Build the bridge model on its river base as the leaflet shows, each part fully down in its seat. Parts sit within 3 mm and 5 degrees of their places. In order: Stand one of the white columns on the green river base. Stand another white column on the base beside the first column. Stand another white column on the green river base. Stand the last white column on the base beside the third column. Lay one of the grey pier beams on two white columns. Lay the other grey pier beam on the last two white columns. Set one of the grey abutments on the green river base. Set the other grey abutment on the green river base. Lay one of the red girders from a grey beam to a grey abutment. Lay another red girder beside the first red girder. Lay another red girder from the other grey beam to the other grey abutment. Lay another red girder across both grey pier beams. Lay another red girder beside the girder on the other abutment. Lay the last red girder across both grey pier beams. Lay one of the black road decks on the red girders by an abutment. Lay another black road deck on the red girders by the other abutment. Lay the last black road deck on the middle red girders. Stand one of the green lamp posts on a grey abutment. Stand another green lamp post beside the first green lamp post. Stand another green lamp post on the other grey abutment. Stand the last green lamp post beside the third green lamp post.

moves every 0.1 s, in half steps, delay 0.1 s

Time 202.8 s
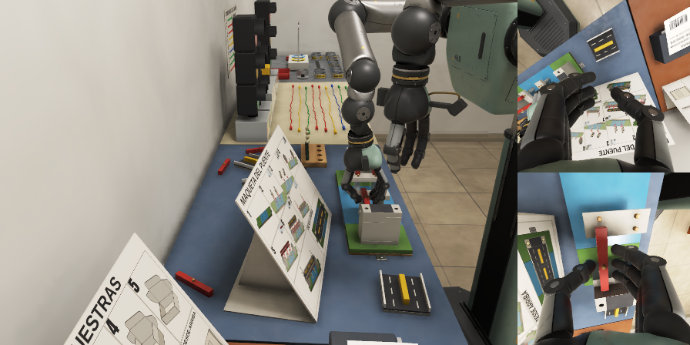C525 R557634494516599499599484494023t500479645i523519646m500520647r477520646e553531561 L555582434500600500438500422025t500521644i523479646m500479646r477479646e613501391

R500470502 L457484509
R502462502 L457484507500500500500
R502466510 L456484505
R500478524500500502500 L457484507
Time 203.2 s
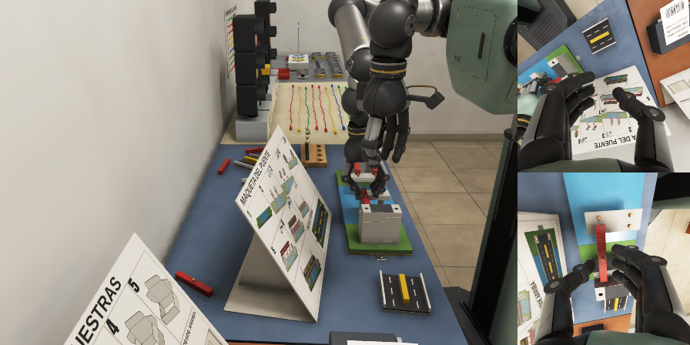C525 R557628494516599499599484494023t500479645i523520646m500520647r477520646e553528562 L546580435500600500438500422026t500523645i523478647m500479647r477478647e607498395

R498482541501502504500 L457486509
R497480559501502506500 L455490509e469484533
R495478570501502506500e497474561 L455494509e467486534
R495476572499502506500 L457494507e466492530
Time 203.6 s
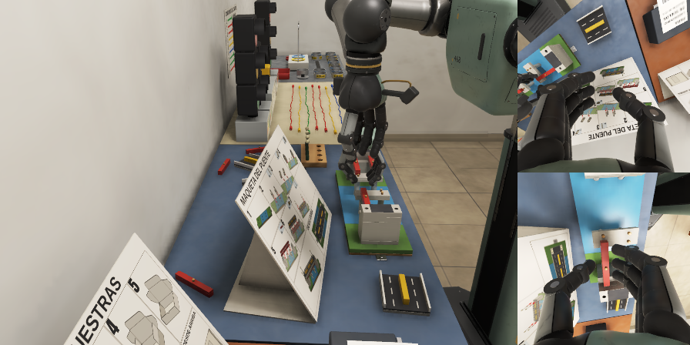C525 R556623506511599500599489493023t500479645i523520646m500520647r477520646e552522575 L534578437500600500438500422026t500523645i523479647m500479647r477479647e599494403

R492480568501502506500 L457498509e464494530
R489486569501502506500 L457500509
R482492568501502506500 L455500507
R478498568501502504500 L455500509
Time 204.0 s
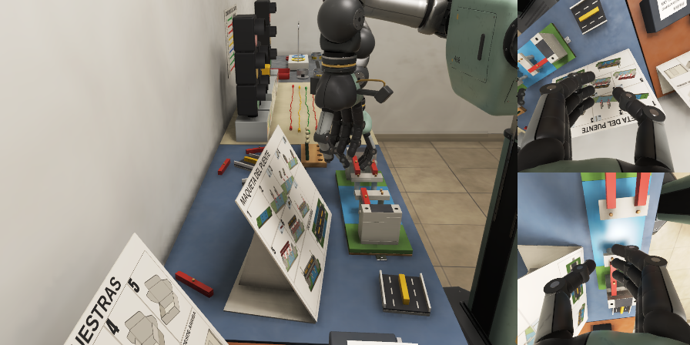C525 R553620519507600499599493491023t500479645i523520646m500520647r477520646e552519586 L525577438500600500438500422026t500523645i523479647m500479647r477479647e593493408

R474500569501504504500 L455500509
R474498569 L455500509
R474498569501502504500 L455500509
R474498567501504504500 L455500509
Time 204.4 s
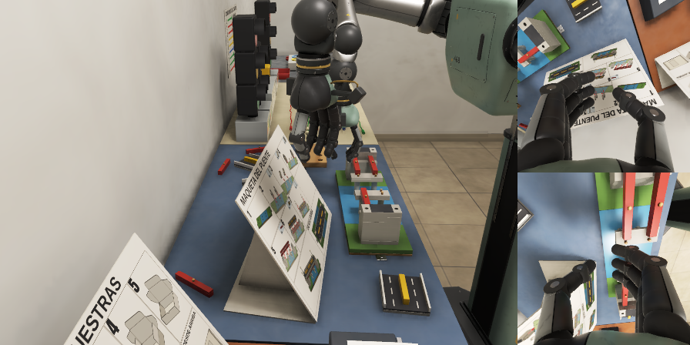C525 R546620536504600499599496489023t500479645i523520646m500520647r477520646e554518603 L513578439500600500438501422026t500523645i523479647m500479647r477479647e583493417

R474498567503504504500e516492548 L455498507
R474500567503504504500e518492548 L455498507
R474500567e518498550 L459498507
R472500567500502502500e518500548 L465498508
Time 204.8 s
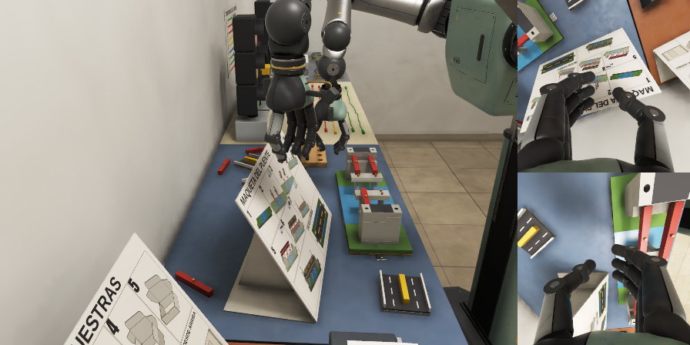C525 R540620549502600500599498486023t500479645i523520646m500520647r477520646e557517611 L504578441500600500438501422026t500523645i523479647m500479647r477479647e578494423

R466502564501504504500 L473500506
R460504557501504504500 L482500503
R458506553 L492500501
R455506552500502502500
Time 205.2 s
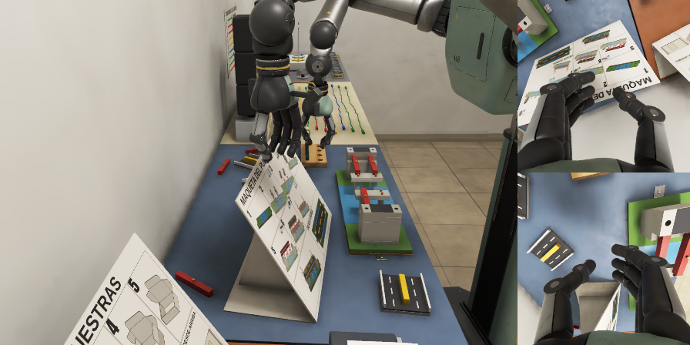C525 R532621562500600500599500484023t500479645i523520646m500520647r477520646e561517621 L498578441500600500438500422026t500523645i523479647m500479647r477479647e573496430

R455508552501504504500
R454508552 L504496499
R454506552501502504500
R454508552501504504500
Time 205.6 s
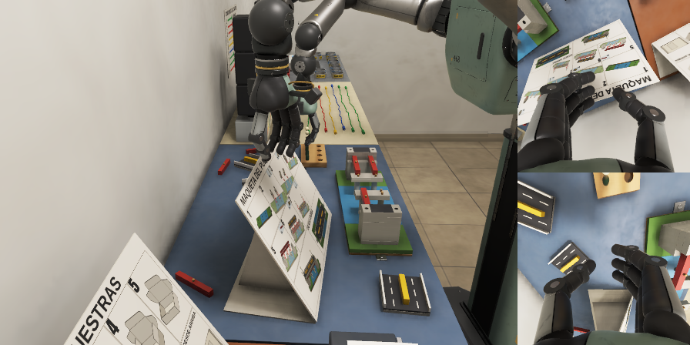C525 R521623574499600500598501482023t500479645i523520646m500520647r477520646e563519626 L498578441500600500438500422026t500523645i523479647m500479647r477479647e572496430

R454510552e500504500
R454508552502504502500
R457504547503504504500
R464504542501502504500
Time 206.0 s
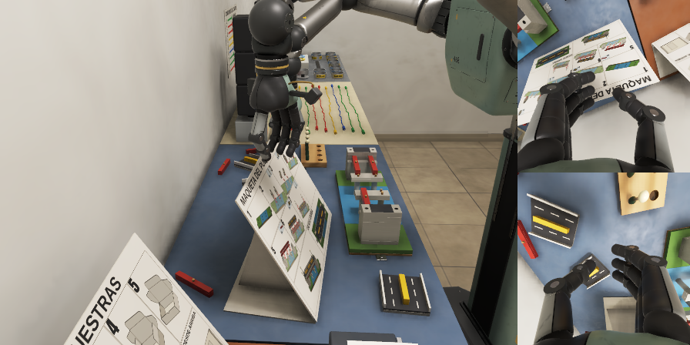C525 R509625586497600501598503479023t500479645i523520646m500520647r477520646e564520627 L498578441500600500438500422026t500523645i523479647m500479647r477479647e572496430

R473502535
R481500523
R490500512
R497500505
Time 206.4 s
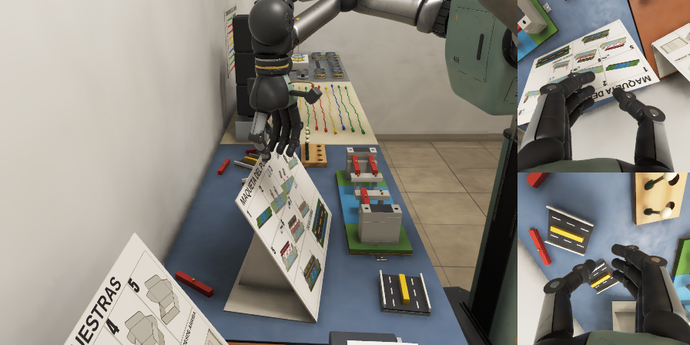C525 R504626592496600501598504479023t500479645i523520646m500520647r477520646e564521628 L498578442500600500438500422026t500523645i523479647m500479647r477479647e572496430

hold
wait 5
R504498497 L504500497
hold
hold
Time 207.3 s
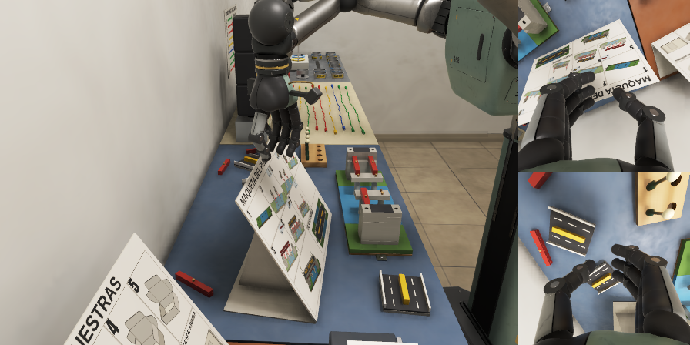C525 R504626592496600501598504479023t500479645i523520646m500520647r477520646e564521628 L498578441500600500438500422026t500523645i523479647m500479647r477479647e572496430

hold
B502500500
B509500500
R500498500500502500500 B520500500
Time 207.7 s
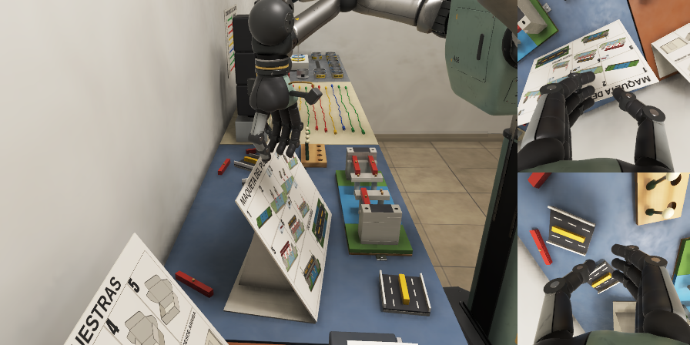C525 R504626592496600501598505479023t500479645i523520646m500520647r477520646e564521628 L498578441500600500438500422026t500523645i523479647m500479647r477479647e572496430

B530500500
B538500500
B542500500
B545500501
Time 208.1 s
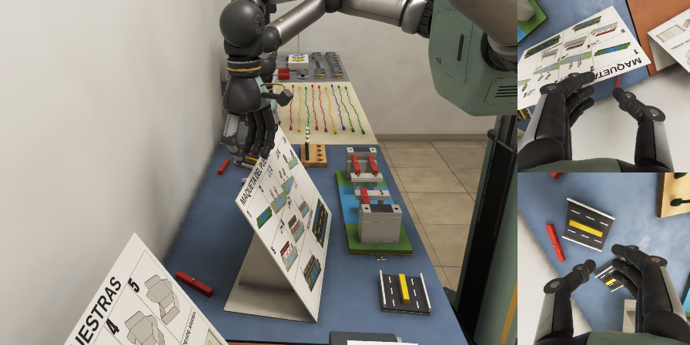C525 R489626591496600501598504478023t500479645i523520646m500520647r477520646e551522627 L483579441500600500438500422026t500523645i523479647m500479647r477479647e560496430

B545500501
B542500500
B537500500
B531500500
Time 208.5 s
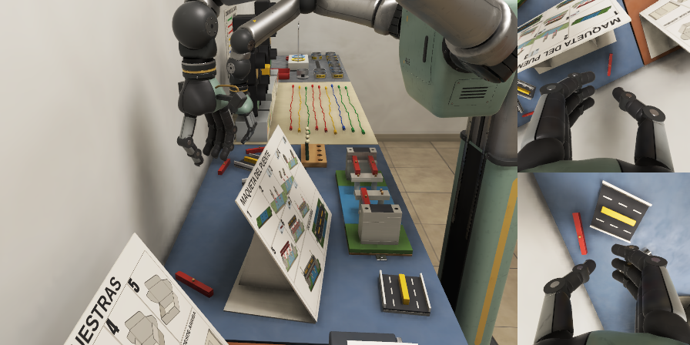C525 R468626590496600501598504478023t500479645i523520646m500520647r477520646e528521627 L462578440500600500438500421026t500523645i523479647m500479647r477479647e537496429

B522500500
B512500500
hold
hold
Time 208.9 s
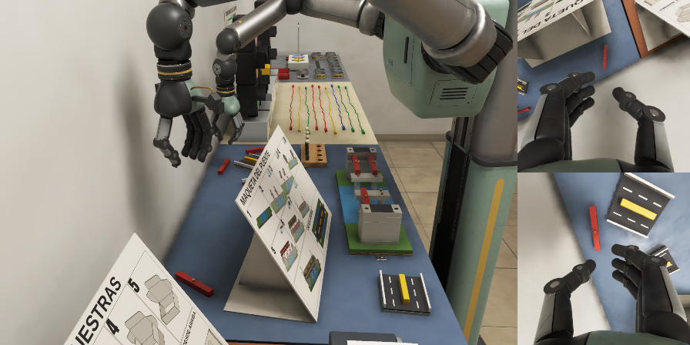C525 R461626590496600501598504478023t500479645i523520646m500520647r477520646e522521627 L455579440500600500438500421026t500523645i523479647m500479647r477479647e531496428

hold
hold
hold
hold
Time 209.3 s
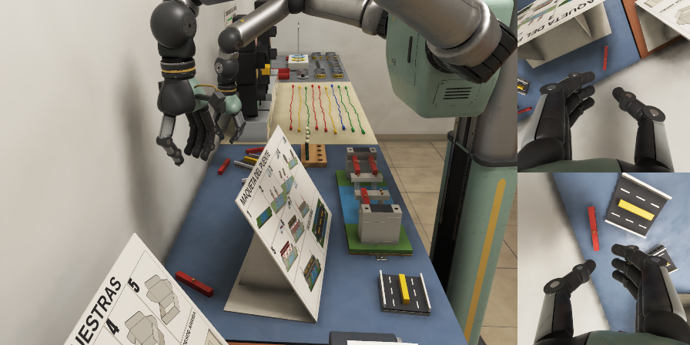C525 R462626590496600501598505478023t500479645i523520646m500520647r477520646e522521626 L456578440500600500438500421026t500523645i523479647m500479647r477479647e531496429

L504498499
hold
hold
hold
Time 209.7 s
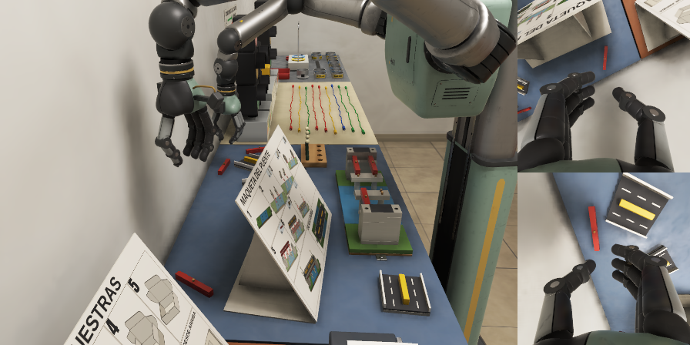C525 R462626590496600501598504478023t500479645i523520646m500520647r477520646e522521626 L456578440500600500438500421026t500523645i523479647m500479647r477479647e531496429

R500506500 L498514500
R498512500 L496532501
R496518501 L492550501
R494522501 L490562504
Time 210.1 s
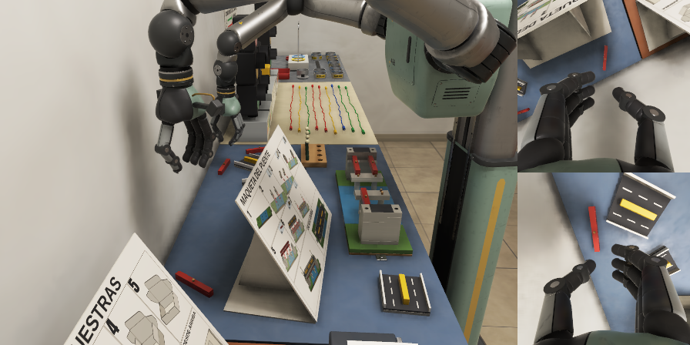C525 R461628590496600501598504478023t500479645i523520646m500520647r477520646e521522626 L455583440500600500438500421026t500523645i523479647m500479647r477479647e530498428

R494524501 L492566503
R494526503 L492566503
R494526503 L496568503
R494524503 L500566502e483552495
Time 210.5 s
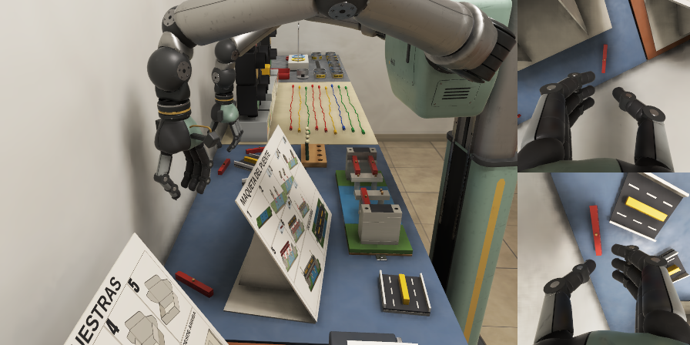C525 R459634591496600501598504478023t500479645i523520646m500520647r477520646e520526624 L452598441500600500438500421026t500523645i523479647m500479647r477479647e526506428

R494524503 L504566499e485550494
R494524501500500502500 L504568499e486552498
R496526501 L502566500e484554500
R496526503 L502566500
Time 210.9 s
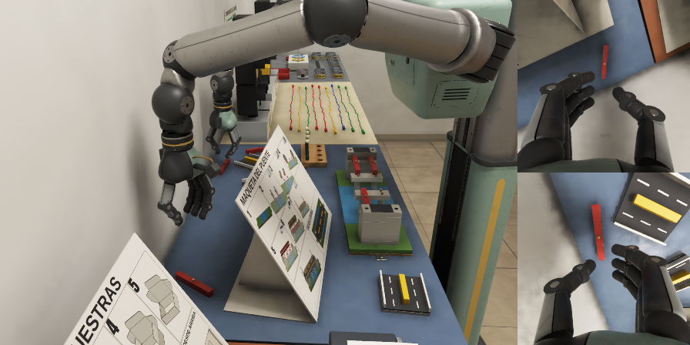C525 R458640591495600501598505478023t500479645i523520646m500520647r477520646e518529623 L453614441500600500438500421026t500523645i523479647m500479647r477479647e523516426

R498526502 L502566500
R500526500 L504568501e488558504
R500522500e495528493 L504566501
R500518500e495528495 L504566497
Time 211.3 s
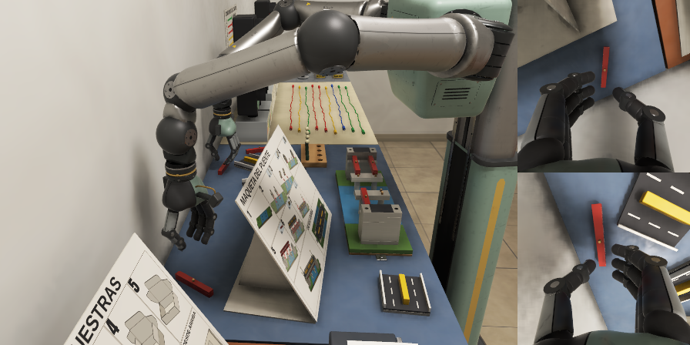C525 R457646591495600501598505479023t500479645i523520646m500520647r477520646e517533621 L452629441500600500438500421026t500523645i523479647m500479647r477479647e521527426

R500512502e495520495 L502556500
R502508500 L502546500
L502534500
L504522499
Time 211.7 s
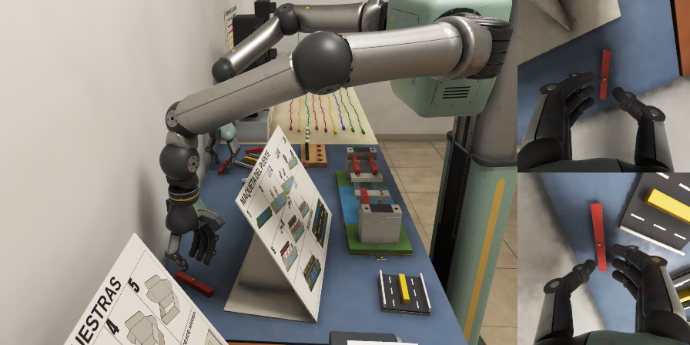C525 R457649592495600501598505478023t500479645i523520646m500520647r477520646e517537621 L452641440500600500438500421026t500523645i523479647m500479647r477479647e519535427

L504510499
R502498502
hold
hold
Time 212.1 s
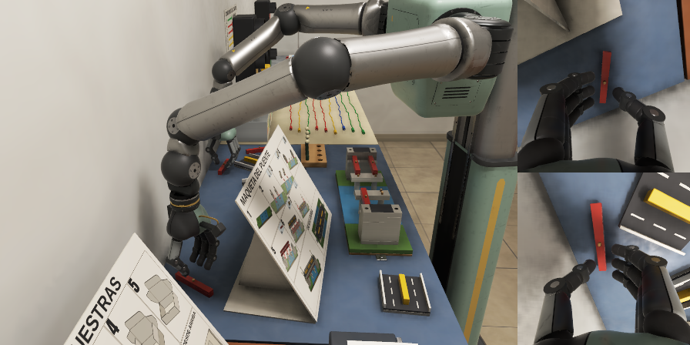C525 R457649592495600501598505478023t500479645i523520646m500520647r477520646e517537621 L452644440500600500438500421026t500523645i523479647m500479647r477479647e519537428

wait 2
R500502500 L500504502
R498504500 L501512504
R500508502 L501520504
R502510502 L500524500
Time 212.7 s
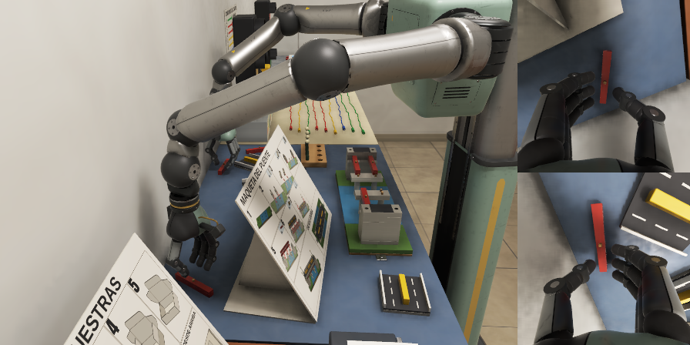C525 R456650592495600501597505478023t500479645i523520646m500520647r477520646e517538621 L452645441500600500438500421026t500523645i523479647m500479647r477479647e519538429

R502510500 L504526499
R502510500 L504522499
R502512500 L504518499
R502512500 L504518501
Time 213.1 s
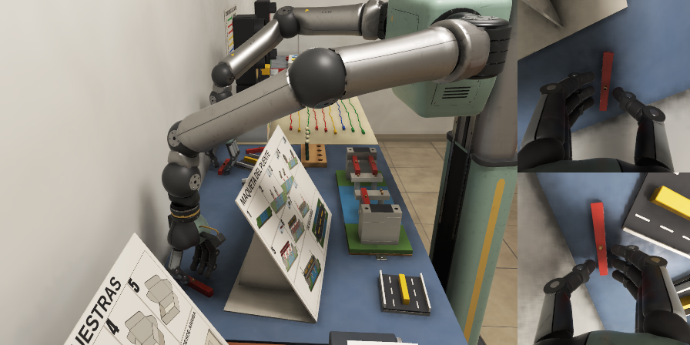C525 R456652592495600501598505478023t500479645i523520646m500520647r477520646e516539620 L452651441500600500438500421026t500523645i523479647m500479647r477479647e518542430

R502508500 L502514502
R502504502 L502510500
R502504502 L502506500
L504502499
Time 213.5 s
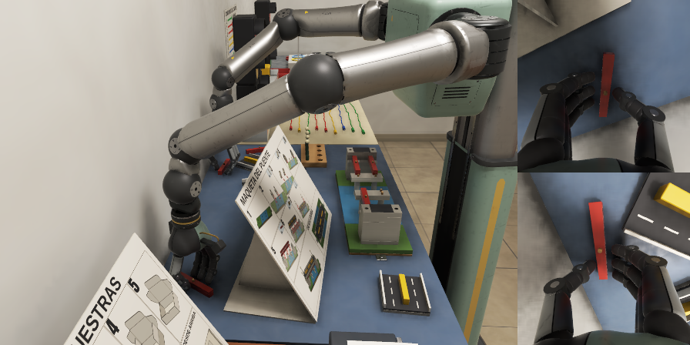C525 R456655592495600501598505478023t500479645i523520646m500520647r477520646e516541619 L452654441500600500438500421026t500523645i523479647m500479647r477479647e518545432

R502502500
Lm500499500
hold
L502500502
Ri500500501m500501501
Li500499500
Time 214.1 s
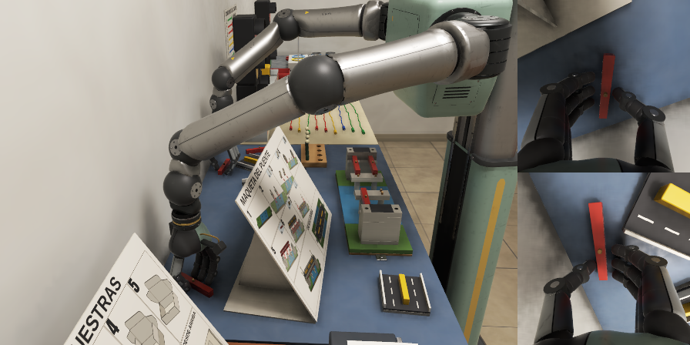C525 R456655592495600501598505478023t500479645i523520647m500520647r477520646e516541619 L452655441500600500438500421026t500523645i523479647m500479647r477479647e518545432

Rr500501501 L502500500
hold
Rt500502500i500498500m500499500r500499500 Lt500499500i500501500m500502500r500502500
Rt500505500i500494500m500495500r500495500 Lt500496500i500505500m500505500r500505500
hold
Rt500505500i500495500m500495500r500495500 Lt500496500i500505500m500505500r500505500
Rt500505500i500495500m500495500r500495500 Lt500496500i500505500m500505500r500505500
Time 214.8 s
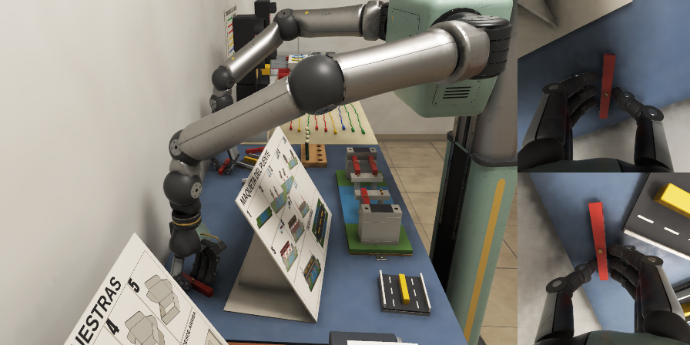C525 R456655592495600501598505478016t500482645i523516647m500516647r477517647e516541619 L452655441500600500438500422020t500520645i523482647m500482647r477482647e518545432

Rt500505500i500495500m500495500r500495500 Lt500496500i500505500m500505500r500505500
Rt500501500i500495500m500495500r500495500 Lt500496500i500505500m500505500r500505500
Rt500503498i500498499m500498499r500498499 Lt500496500i500505500m500505500r500505500
Rt500510496i500496498m500496498r500496498 Lt500501500i500505500m500505500r500505500
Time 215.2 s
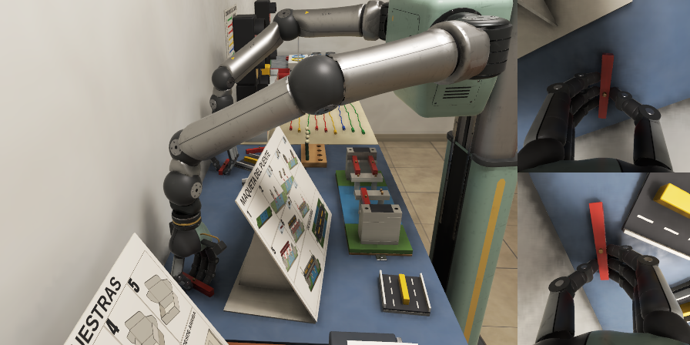C525 R456655592495600501598505478011t500484646i523512647m500513647r477513647e516541619 L452655441500600500438500421012t500517645i523487647m500487647r477487647e518545432

Rt500517493i500494497m500494497r500494497 Lt500497499i500502499m500502499r500502499
Rt500518492i500492497m500492497r500492497 Lt500490496i500504498m500504498r500504498
Lt500483493i500506497m500506497r500506497
Ri500491497m500491497r500491497 Lt500482492i500507497m500507497r500507497
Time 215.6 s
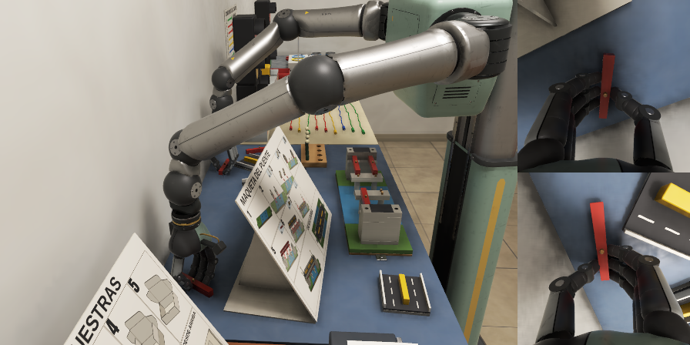C525 R456655592495600501598505478009t500486644i523512646m500513646r477513646e516541619 L452655441500600500438500421010t500516645i523488646m500489646r477489647e518545432

Li500508497m500508497r500508497
Lt500484493
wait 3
R502496500 L502494500
R502492500 L502488500
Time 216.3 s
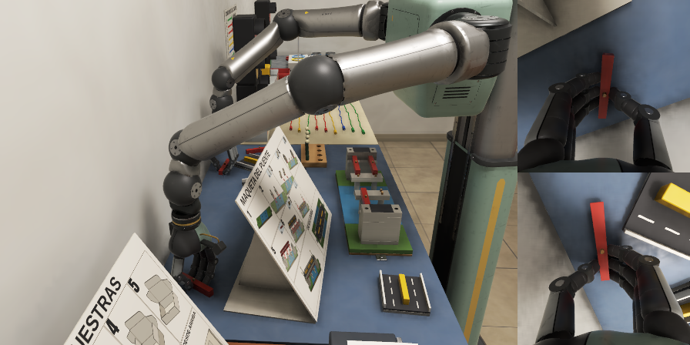C525 R456655592495600501598505478009t500486644i523512646m500513646r477513646e516541619 L452655441500600500438500421009t500515644i523489646m500489646r477489646e518545432

R502484500 L502480500
R504476501 L504474501
R506474501 L504466501
R508472499 L504460501
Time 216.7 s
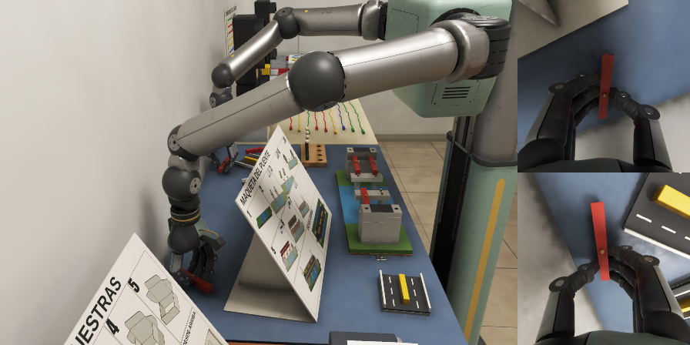C525 R456652592495600501597505478009t500487644i523513647m500513647r477513647e517539620 L452651441500600500438500421009t500515644i523488646m500489646r477489646e518543430

R508462499 L502460500
R512452498500498500500 L502458500
R516448496 L504442499
R519450489 L506426499
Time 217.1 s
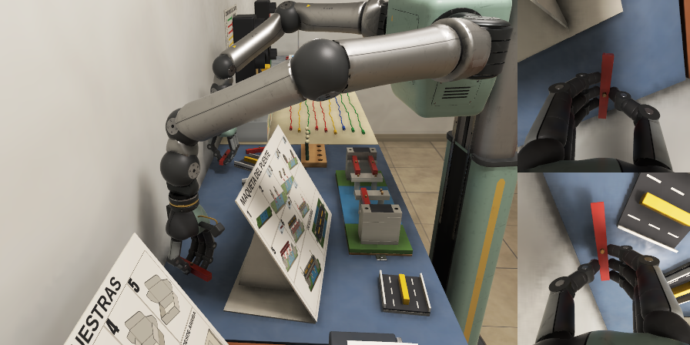C525 R458644592495600501598505479009t500487644i523513647m500513647r477513647e518535623 L452643441500600500438500421009t500515644i523488646m500489646r477489646e519537428

R522454484500498500500 L506420499
R523456480500496500500 L506418499
R523456476500496500500e501472496 L504420499
R523458476500496498500 L504422499
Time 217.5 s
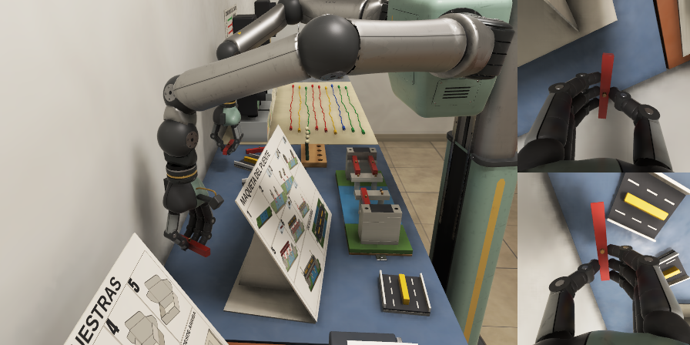C525 R462634588494600501598506481009t500487644i523513647m500513647r477513647e520529627 L452626441500600500438500421009t500515644i523488646m500489646r477489646e521527424

R523458476500496498500 L504422499
R523458476500496500500 L504420499
R525460476 L506420501
R526464474500496500500 L508422501e505452517
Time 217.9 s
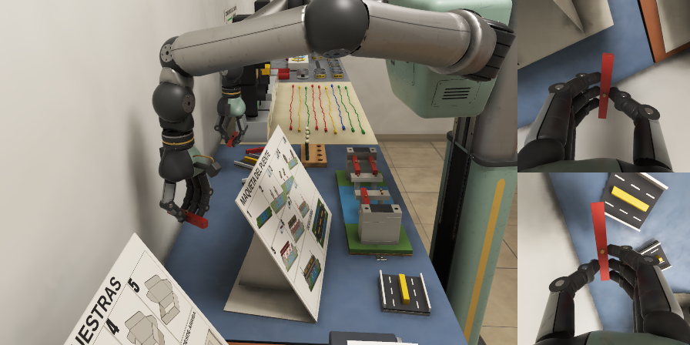C525 R466625583495600501599505484009t500487644i523513647m500513647r477513647e522523627 L453609441500600500438500421009t500515644i523488646m500489646r477489646e523518424

R528470471 L510422502500502498500e507448519
R532478469500496498500t500515493i500490496 L515422506500506500500e511448519
R535486466 L519424507500510500500e516448514
R537492464500498500500 L525426506500514500500e518450511
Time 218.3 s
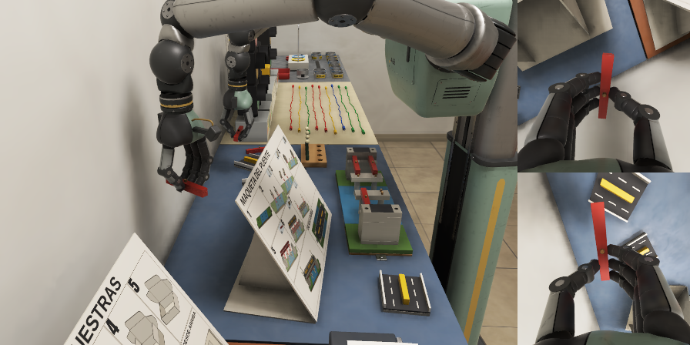C525 R472619577495600501599505486009t500487644i523513647m500513647r477513647e523519627 L454591441500600500436500423009t500515644i523488646m500489646r477489646e527507425

R537494462500496500500 L534436511500516500500e525448504
R539496464 L547452513500518498500e529456493
R539494462500498500500 L558468519500522498500e533470479
R538496460500496500500 L568484522500524500500e536482468
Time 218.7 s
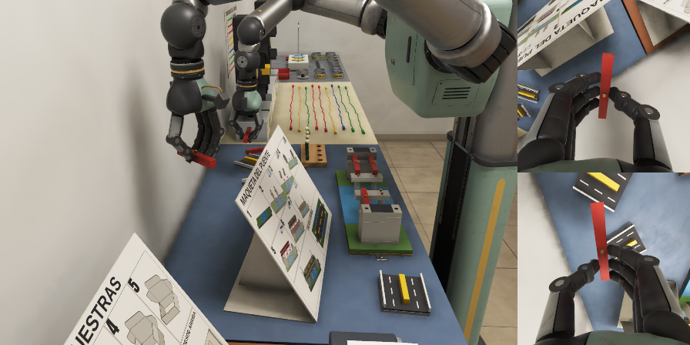C525 R481617568495600501599505488009t500486644i523513647m500513647r477513647e521518624 L463577444500600500426500433009t500515644i523488646m500489646r477489646e536494422

R539496462 L566494520500522500500
R537494464500496500500 L555494518500520500500
R531496467 L541496514502514498500
R526498474500498498500 L528498510502508498500
